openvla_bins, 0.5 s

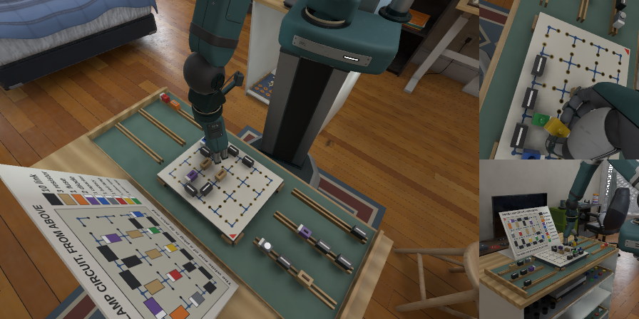R -76 -58 632, -28 -2 96, 27 96 10, 11, tips 16 47 122, 23 71 100, 5 74 105. Base. Camera 599, 5 -56 -83

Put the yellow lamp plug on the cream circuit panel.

154 143 120 132 94 78 0 128 128 128 128 128 128 128 128 128 128 128 128
